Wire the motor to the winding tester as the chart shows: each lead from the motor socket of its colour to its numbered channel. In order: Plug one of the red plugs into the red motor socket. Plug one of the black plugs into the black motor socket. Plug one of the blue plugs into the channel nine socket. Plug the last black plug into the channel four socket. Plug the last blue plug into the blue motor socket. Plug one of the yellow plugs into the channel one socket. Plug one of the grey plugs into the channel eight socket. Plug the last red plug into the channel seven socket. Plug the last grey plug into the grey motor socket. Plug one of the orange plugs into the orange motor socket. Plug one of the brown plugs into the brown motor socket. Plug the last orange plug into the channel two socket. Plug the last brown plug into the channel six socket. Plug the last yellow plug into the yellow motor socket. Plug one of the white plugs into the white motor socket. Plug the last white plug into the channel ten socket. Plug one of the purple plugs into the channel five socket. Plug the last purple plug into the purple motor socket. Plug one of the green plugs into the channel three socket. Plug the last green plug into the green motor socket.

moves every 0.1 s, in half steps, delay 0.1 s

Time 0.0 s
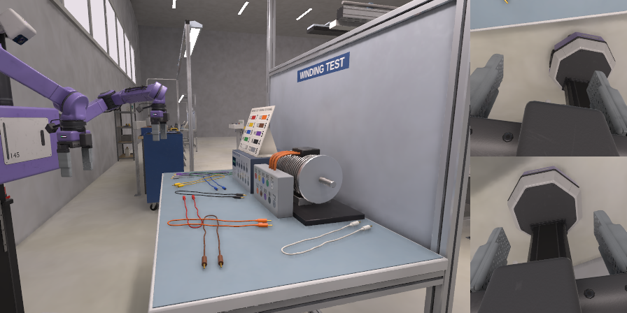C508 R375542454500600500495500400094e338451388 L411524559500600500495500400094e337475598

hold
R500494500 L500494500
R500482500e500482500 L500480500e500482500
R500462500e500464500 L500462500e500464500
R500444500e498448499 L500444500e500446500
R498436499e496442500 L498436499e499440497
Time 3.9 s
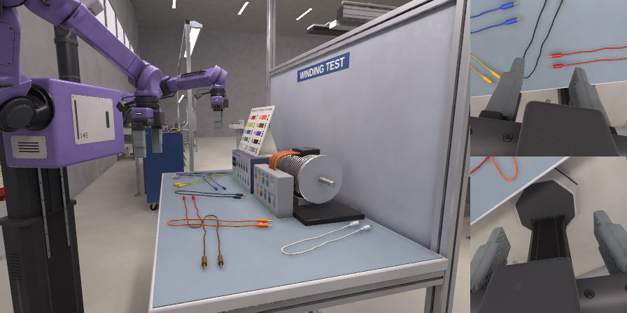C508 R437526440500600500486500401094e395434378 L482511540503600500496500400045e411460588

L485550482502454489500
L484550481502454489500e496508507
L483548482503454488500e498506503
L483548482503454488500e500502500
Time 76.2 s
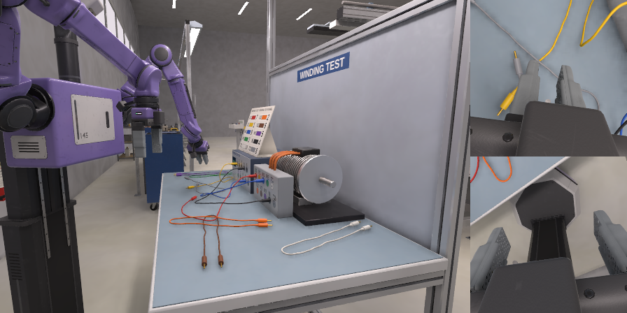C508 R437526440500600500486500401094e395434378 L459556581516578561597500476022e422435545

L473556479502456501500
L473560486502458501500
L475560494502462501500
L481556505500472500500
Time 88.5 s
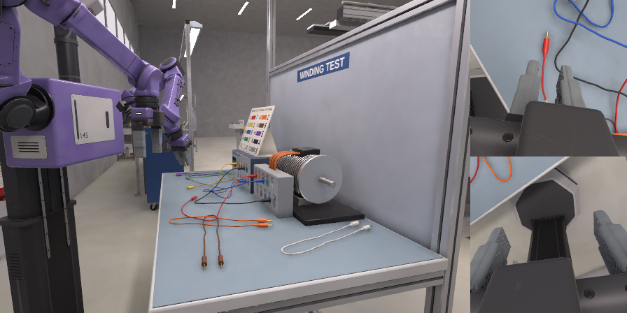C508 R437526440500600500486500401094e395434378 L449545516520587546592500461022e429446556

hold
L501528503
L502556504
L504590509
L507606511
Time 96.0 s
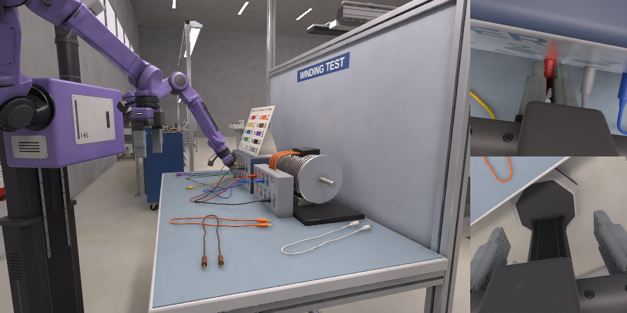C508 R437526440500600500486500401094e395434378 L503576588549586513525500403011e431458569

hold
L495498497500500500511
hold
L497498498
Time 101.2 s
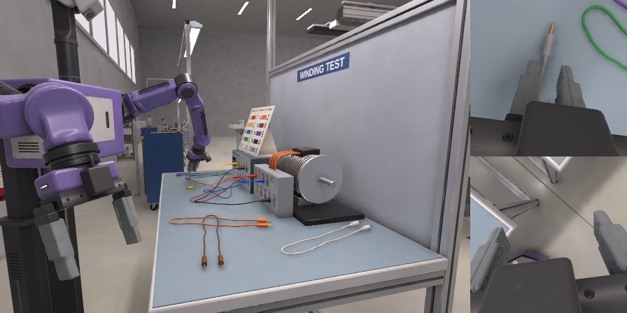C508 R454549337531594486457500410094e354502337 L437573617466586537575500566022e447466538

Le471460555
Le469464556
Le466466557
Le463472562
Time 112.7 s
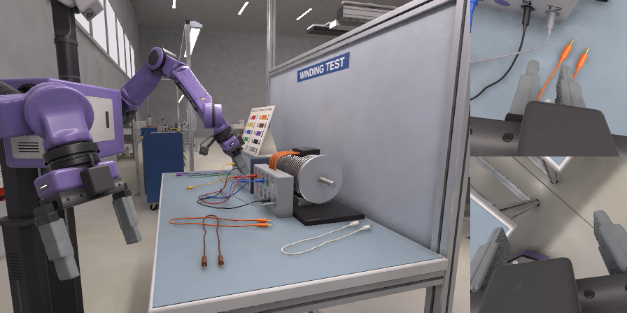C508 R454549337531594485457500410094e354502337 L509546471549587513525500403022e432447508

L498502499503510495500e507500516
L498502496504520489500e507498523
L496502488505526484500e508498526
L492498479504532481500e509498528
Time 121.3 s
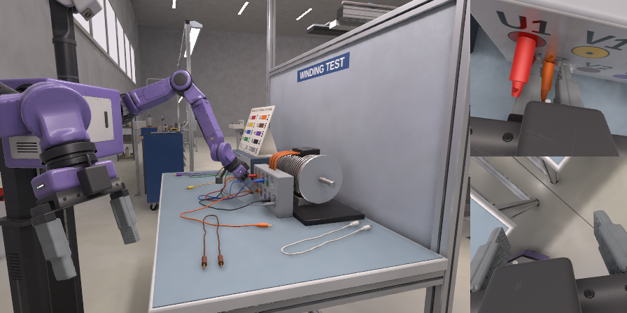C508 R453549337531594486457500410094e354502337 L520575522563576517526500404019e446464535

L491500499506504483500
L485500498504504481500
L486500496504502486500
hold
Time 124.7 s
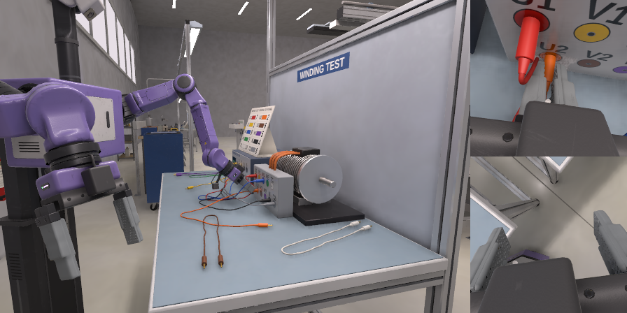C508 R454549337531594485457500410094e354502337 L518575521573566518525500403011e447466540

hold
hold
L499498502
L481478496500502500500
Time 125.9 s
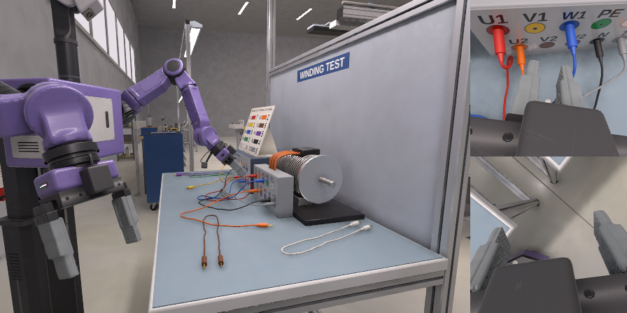C508 R454549337531594485457500410094e354502337 L509555510571570495493500400022e436449547

L479512383499550502500
L477516379500550500500e524536498
L475518378500550500500e527542498
L475518378498550499500e530550504
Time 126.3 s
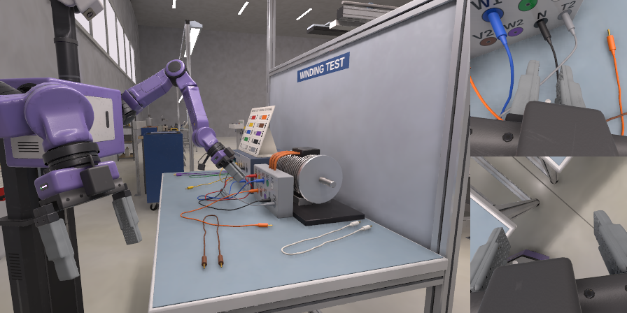C508 R454549337531594485457500410094e354502337 L506557490566571476465500406022e438451545

L475520378497550501500e532558505
L475518378498550499500e533564503
L474518380500550500500e530560492
L473518381500550500500e528556477
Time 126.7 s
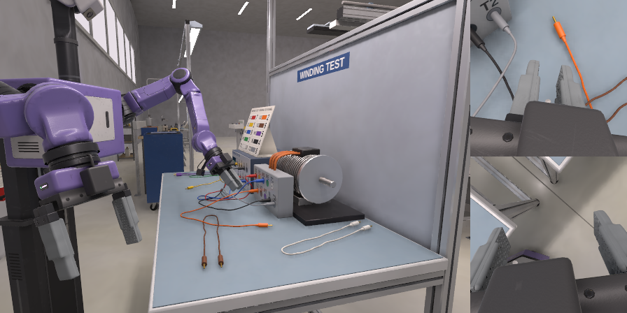C508 R454549337531594485457500410094e354502337 L502560470557571458440500420022e443459545

L472518380499550502500e525548462
L472520380497550501500e524546449
L473518379497550501500e520538432
L472520380498550499500
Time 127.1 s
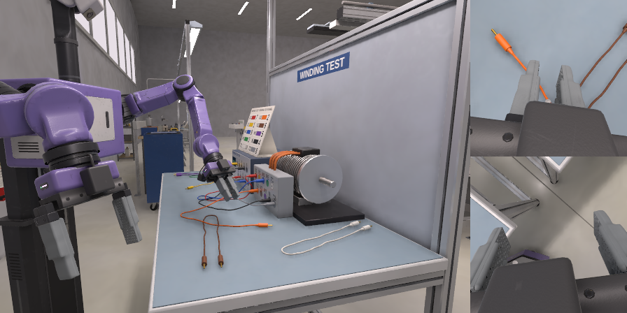C508 R454549337531594485457500410094e354502337 L498564450542571444420500440022e447467539

L472518380498548499500
L472520380500548500500
L472522380500548500500
L475528382500546500500
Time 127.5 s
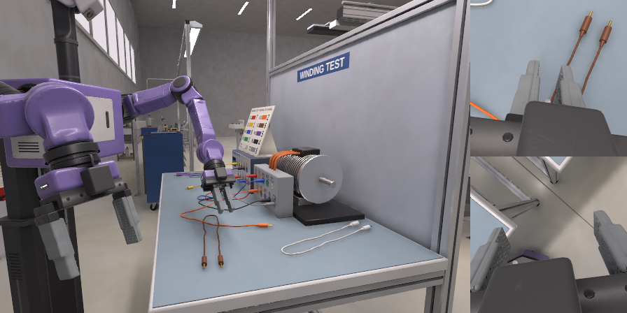C508 R454549337531594485457500410094e354502337 L493567430525571434407500464022e449471523

L478534389498540499500
L486536410498528499500
L494534436
L498524464
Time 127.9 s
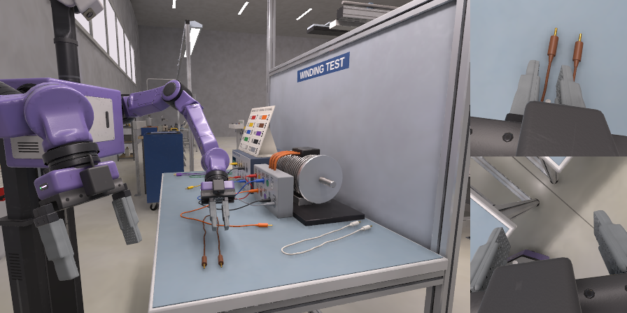C508 R454549337531594485457500410094e354502337 L490573413510571430401500486022e445478503

L500512484
L500504496500500500500
hold
L500500500
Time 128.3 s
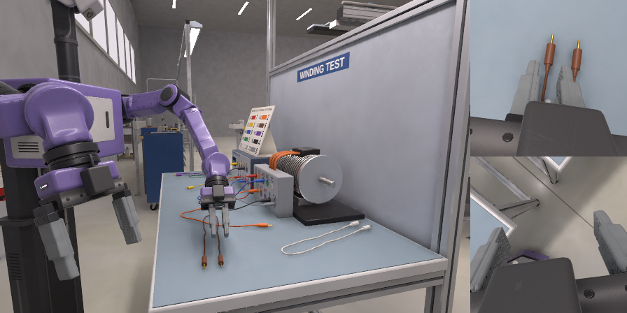C508 R454549337531594485457500410094e354502337 L490575410509571430401500487022e444482498

hold
hold
L501514487
L500530472
L500544461500502500500
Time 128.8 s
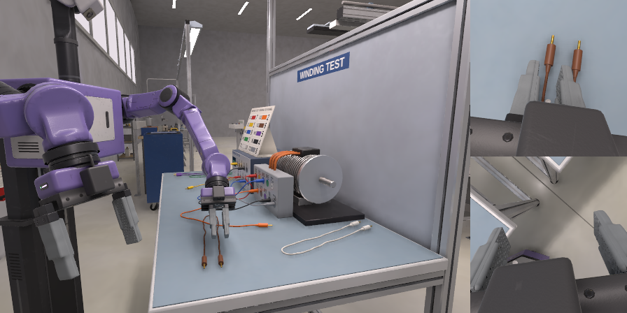C508 R454549337531594485457500410094e354502337 L490576409509571430401500487022e444483498

L502546457
L502538462
L501528471e486554480
L501516482
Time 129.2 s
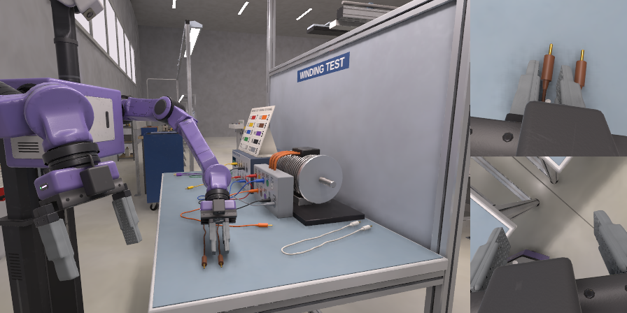C508 R454549337531594486457500410094e354502337 L490583402508571430401499488022e441493491

hold
hold
hold
hold
L499500502500500500478
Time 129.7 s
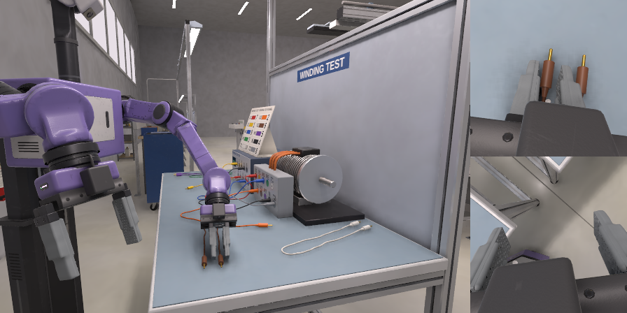C508 R454549337531594485457500410094e354502337 L491585400509571430401500488022e440498490

hold
hold
hold
L501486510500498500500
L501460529500492500500
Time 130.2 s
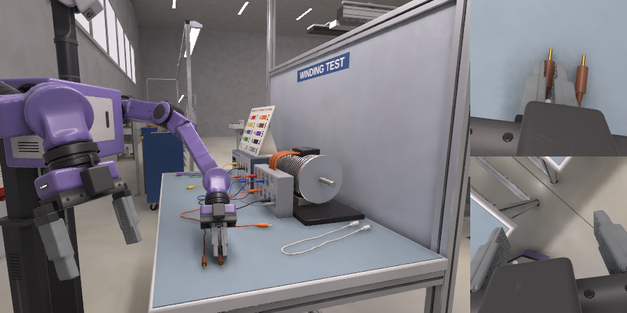C508 R454549337531594485457500410094e354502337 L490585400509571430401500488011e440497490

L504444556500482500500
L505448580500468500500
L506462595499458502500
L507474600499452502500
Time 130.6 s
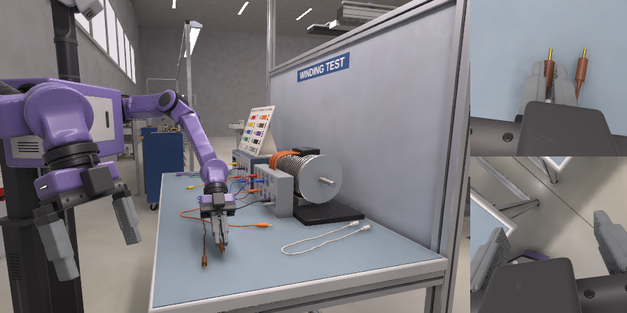C508 R454549337531594486457500410094e354502337 L491578408515571431402500479011e444485497

L508480603500452500500e538486628
L508484603500450500500e530504625
L510484604500450500500
L511484602500448500500
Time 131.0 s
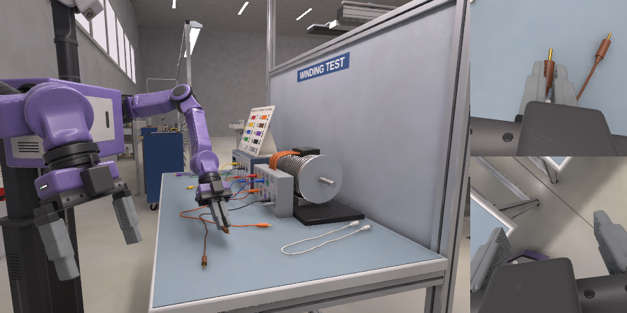C508 R454549337531594486457500410094e354502337 L492574424533571438412500453011e450480518

L510484604500448500500
L510484604500448500500
L511486607500448500500
L511486607500448500500
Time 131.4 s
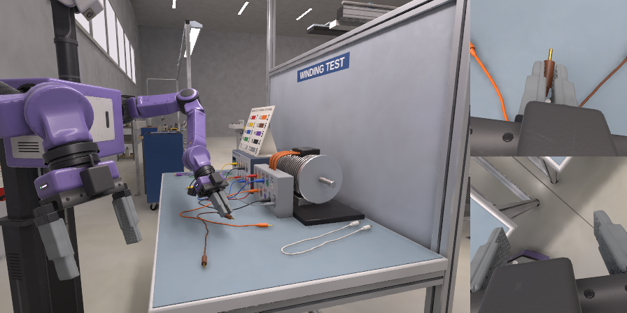C508 R454549337531594486457500410094e354502337 L494571442550571450430500429011e451482535

L510488608500448500500
L508488607500448500500
L508488607500448500500
L508486607502448501500
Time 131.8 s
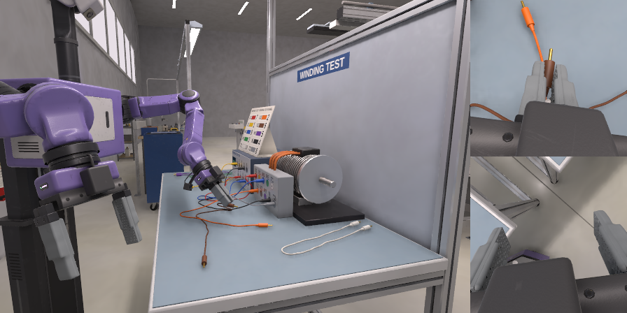C508 R454549337531594486457500410094e354502337 L495569459562570466453499412011e450482546

L507486609502448501500
L507486609503448499500
L506488611501448498500
L504490610500448500500
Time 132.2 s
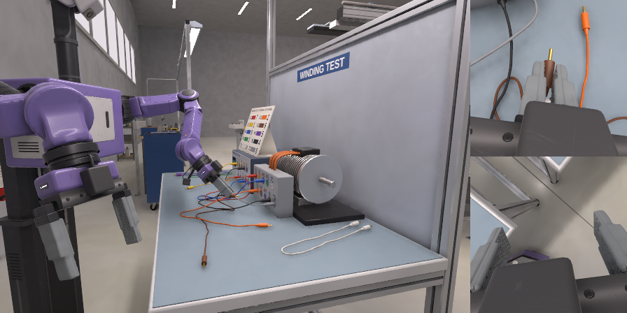C508 R454549337531594486457500410094e354502337 L496566477569571486480499402011e447480554

L504496610500446500500
L506504611502446501500
L516526598502454501500
L532558575502468501500
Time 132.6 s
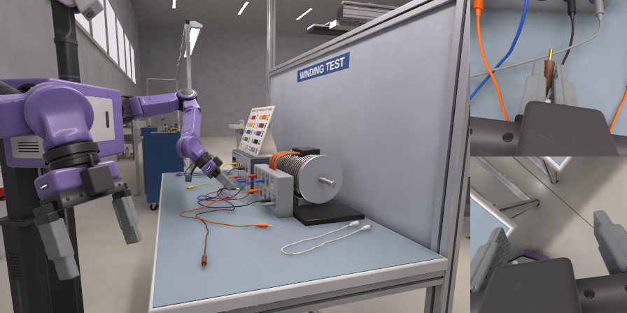C508 R454549337531594486457500410094e354502337 L497565495571570506510499401011e445479560

L555570552502482501500
L576554536500492500500
L584528527
L575508522e504512493
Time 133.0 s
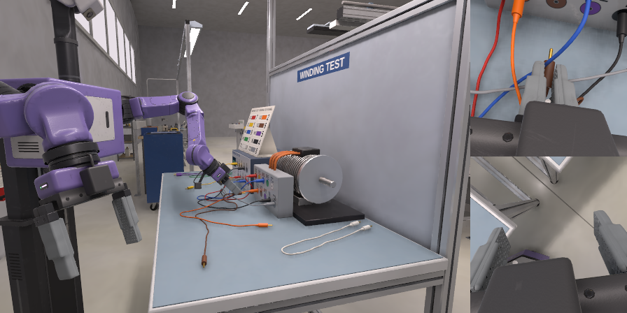C508 R454549337531594485457500410094e354502337 L504574506569571517525500403011e446483559

L555500514e502508497
L531498507e501506498
Le501502498
hold
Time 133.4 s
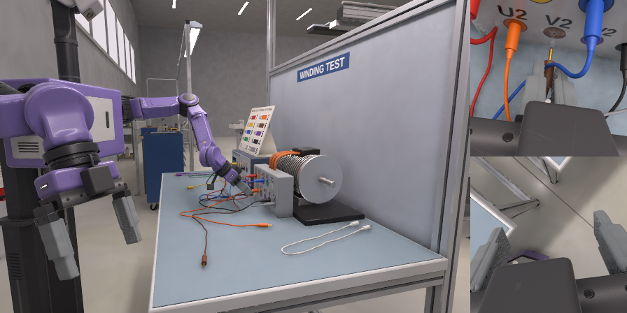C508 R454549337531594485457500410094e354502337 L514575509569571517525500403011e446485558

hold
hold
L508500502
L516500505501498503500
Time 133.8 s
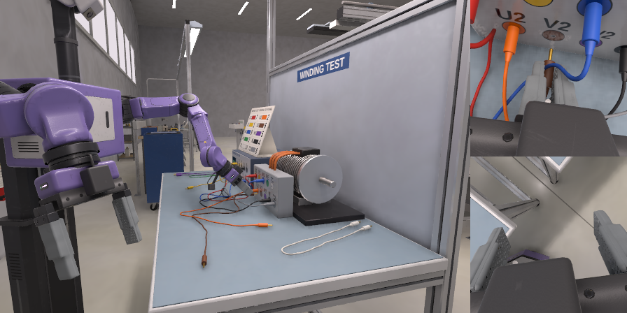C508 R454549337531594485457500410094e354502337 L515575508569571517525499403011e446485558

L522500506
L523500504
L525500506
L526500507
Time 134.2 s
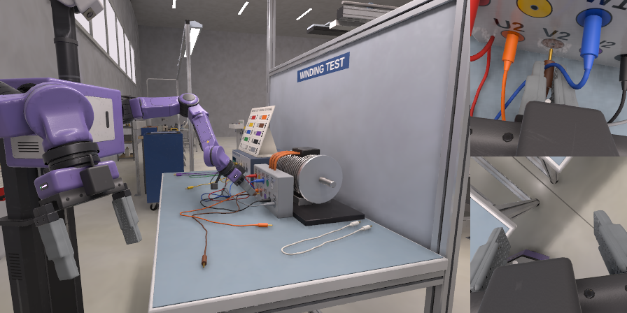C508 R454549337531594485457500410094e354502337 L518575509568571518525500403011e447485557

L528498508
L532498510501500498500
L532500510
L530500509
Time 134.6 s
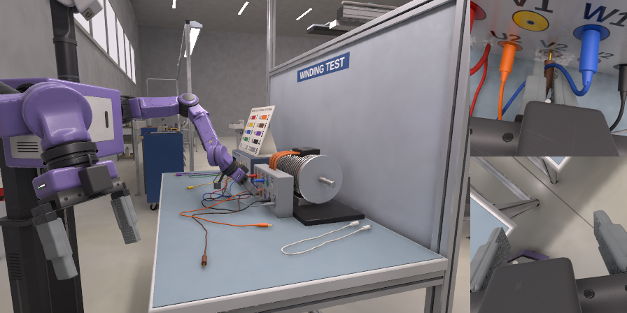C508 R454549337531594486457500410094e354502337 L521575510568572518525500403011e447485556

L528500508499500497500
hold
hold
hold
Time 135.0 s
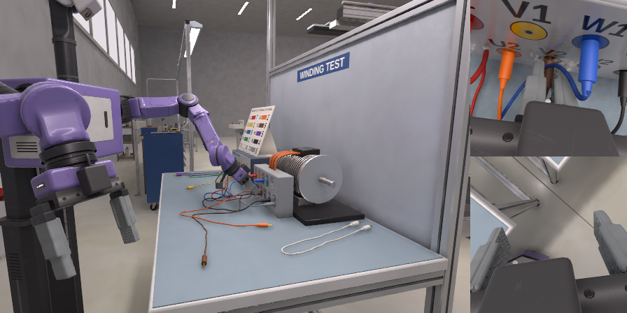C508 R453549337531594486457500410094e354502337 L522575510568572517525500403011e447485556

L517500506
hold
L511500504
L500500500500498500500e498506508
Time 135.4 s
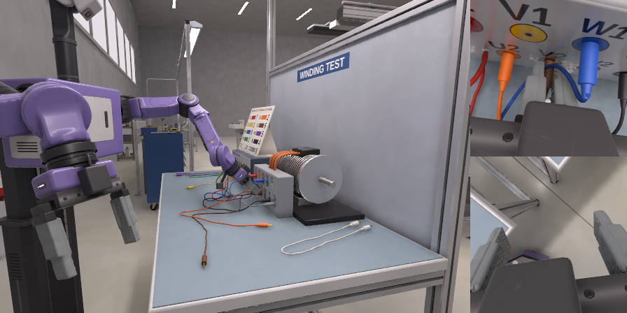C508 R453549337531594486457500410094e354502337 L523575510568571517524500403011e447485556

L494500499e498506508
Le499500502
L494500499
hold
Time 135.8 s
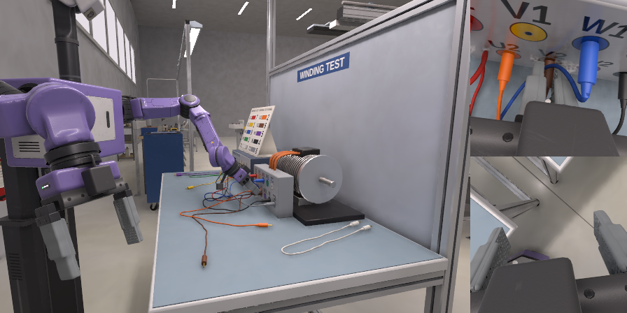C508 R454549337531594485457500410094e354501337 L523575510569570518525500403011e447486556

hold
hold
L496500500499500502511
hold
hold
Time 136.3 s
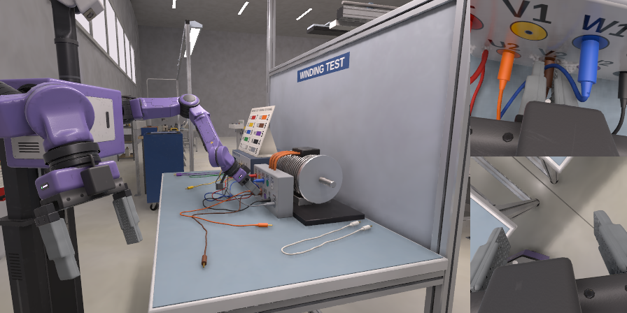C508 R454549337531594485457500410094e354502337 L522575510569570518525500403013e447486556

hold
L498494499501500503500
L480474495500500504500
L462448489499500506500
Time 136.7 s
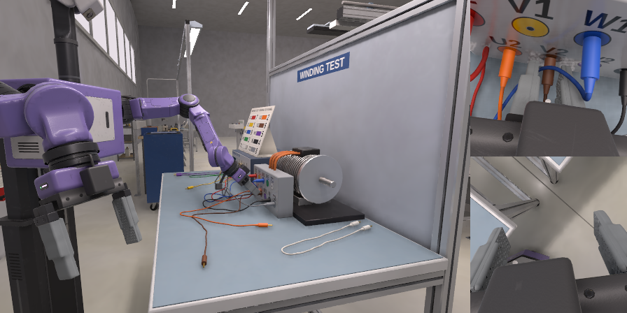C508 R454549337531594485457500410094e354502337 L522575510568571518525500403022e447485556

L458420484494502517500e479448532
L466404475492506528500e477446531
L476408443491510534500
L481434411493514535500
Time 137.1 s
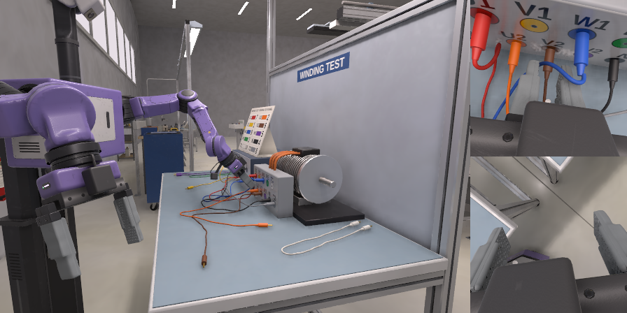C508 R454549337531594485457500410094e354502337 L516565509562577516524500403022e444479561

L486462375493516524500
L487486347496518511500e529498413
R495504490 L480498320495520501500e532512396
L495494485503500499500e500500500 B500500500
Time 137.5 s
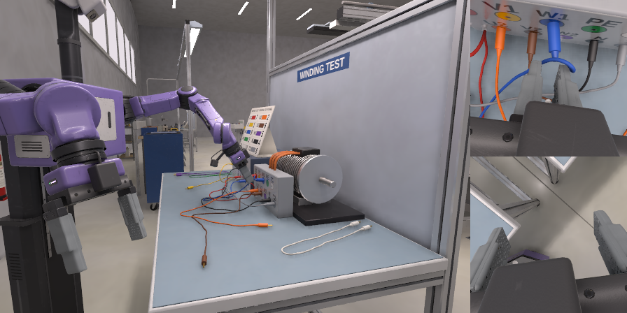C508 R456548340531594485458499409094e355502337 L515561501548587514521504402016e446475553

R496514476 L498490515503498499495
R499512486 L509500575
R506490517 L502504536
R508488526 L502506532497500501500
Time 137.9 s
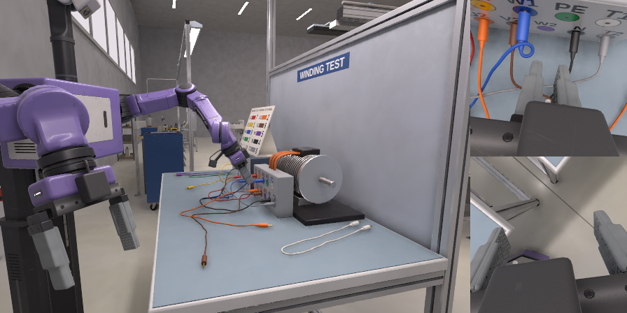C508 R454550335531594487457501410094e354502337 L514559494549586515521506402016e447475552

L501504514500500500506
R501504494 L496502467500504500500
R497508486 L492504423500508500500
R496502491 L489512391497512501500e519516437
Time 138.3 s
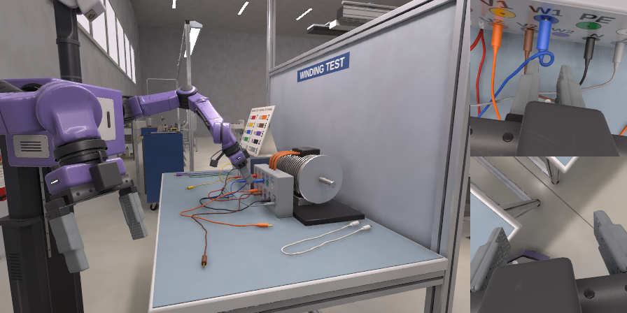C508 R456548339531594485458500409094e355500337 L514561499548586514521505402022e446475552

L489520374496514500500e522524417
R500496504 L488526365493516500500e520530409
L488528357494518499500e516532400
L491534359494518499500e510540406
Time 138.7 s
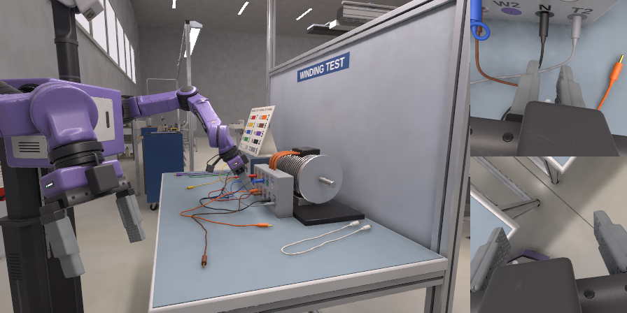C508 R455548338531594486458500409094e355501337 L513563480549587509514503401022e450478540

R498502496 L498542371496516500500e505552407
L506546408496512500500
L516546447
L516534477
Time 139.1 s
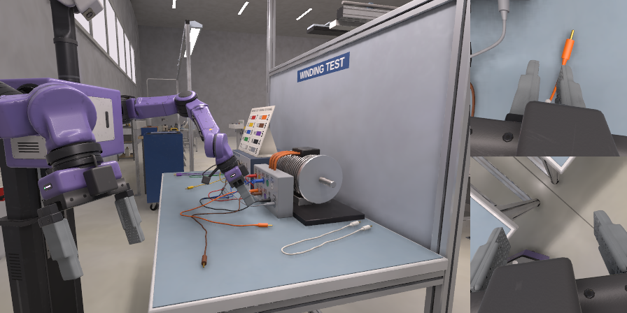C508 R455549337531594486458500409094e355502337 L512570458549587503505501400022e451486524

hold
hold
hold
hold
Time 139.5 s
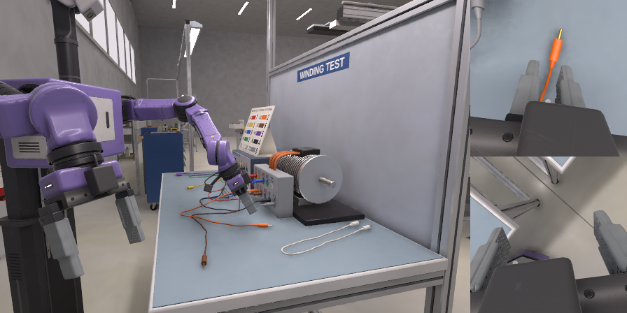C508 R455549338531594486458500409094e355502337 L514574455550587502503500400022e451490520

hold
hold
hold
L501498503
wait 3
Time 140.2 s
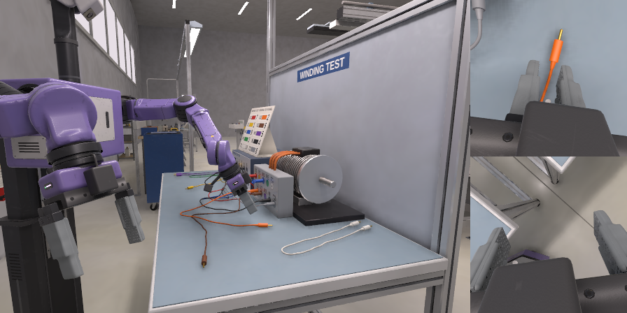C508 R455549338531594486458500409094e355502337 L515574455550587501503500400022e451490521

hold
L511518502499506497500
L524536503500512496500
L533552503499514495500
L536556503499512495500
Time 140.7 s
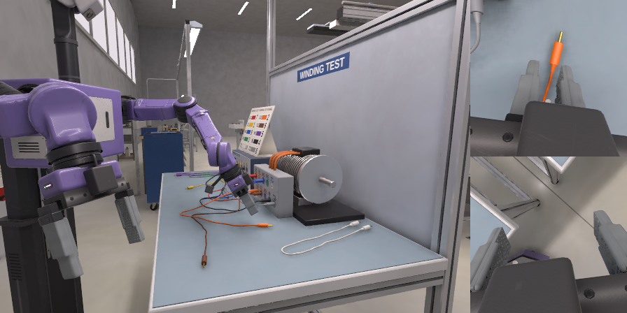C508 R455549338531594486458500409094e355502337 L516576455551586500501500400022e451491521

L532548501
L523538500499504497500
L514522499
hold
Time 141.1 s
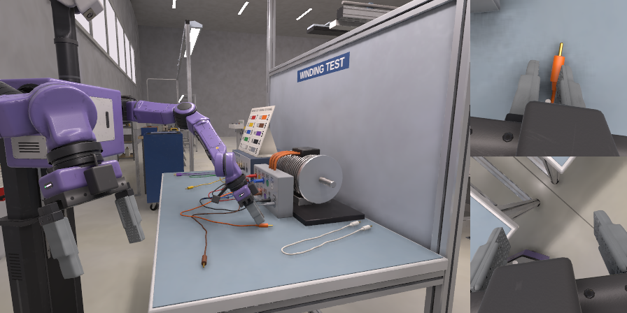C508 R455549338531594486458500409094e355502337 L521583455553585497495499400022e451497518

hold
hold
hold
hold
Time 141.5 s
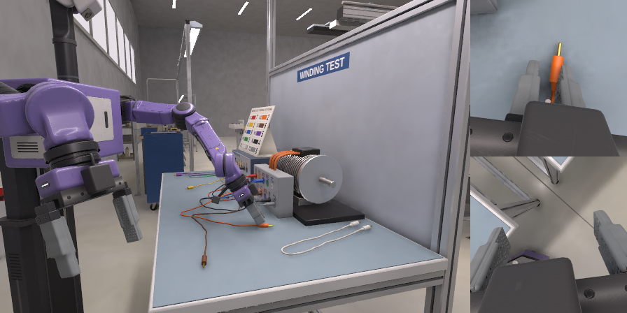C508 R454548338531594486458500409094e354502337 L521583455553585496495498400022e450498518

L496500507e503500511
L484482507e505478519
L475468506e506468525
L473458502
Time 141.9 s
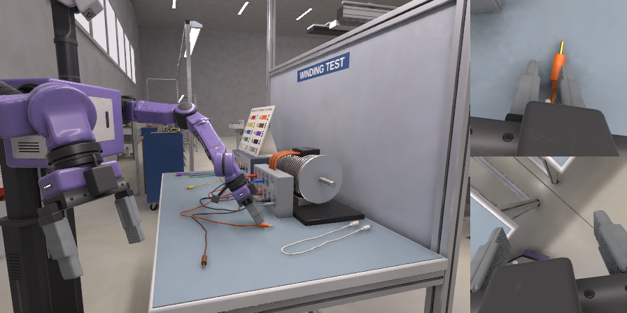C508 R455549338531594486458500409094e355502337 L520583456553585496495499400022e451497520

L480466502
L488482500
hold
hold
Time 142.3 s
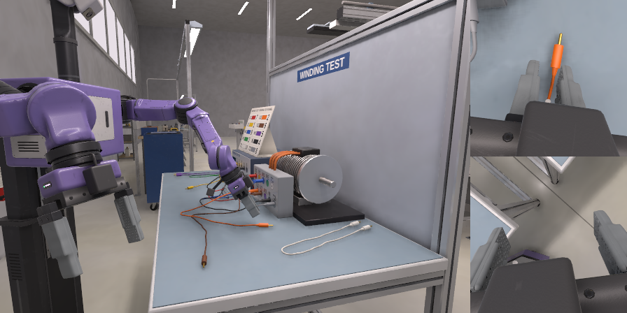C508 R455549338531594486458500409094e355501337 L517577456553585497495499400022e451492522

hold
hold
hold
hold
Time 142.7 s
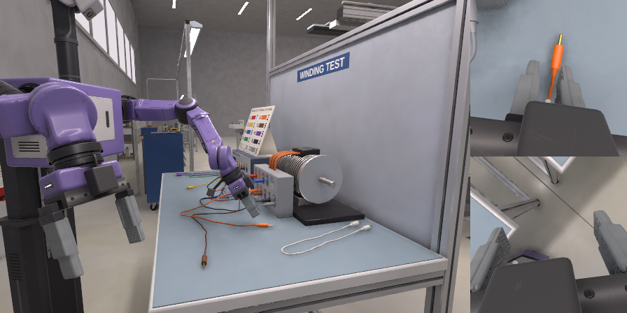C508 R455549338531594486458500409094e355501337 L517577456553585497495499400022e451492522

L500500500
L498500499
hold
hold
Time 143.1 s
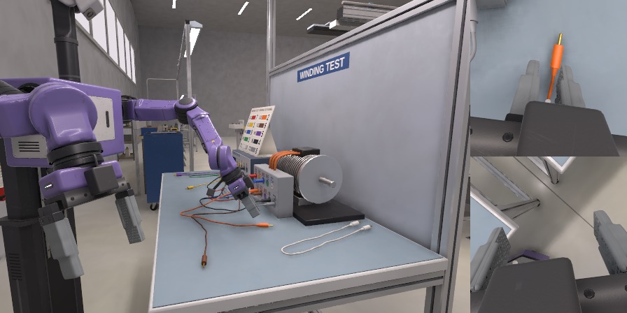C508 R455549338531594486458500409094e355501337 L517577456553585497495499400022e451492522

hold
hold
L515518490502502504500
L529536483503502507500
L535546481
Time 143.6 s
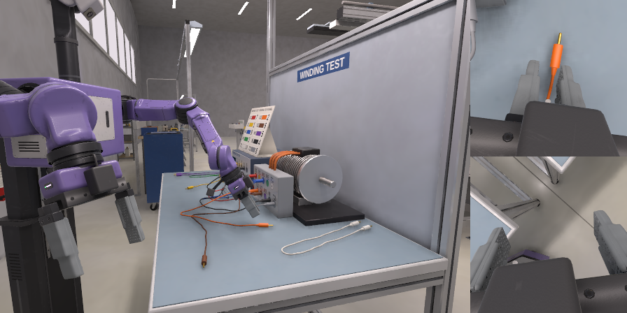C508 R455549338531594486458500409094e355501337 L517578456553585497495500400022e451492522

L532542486
L519528495
L508514498
hold
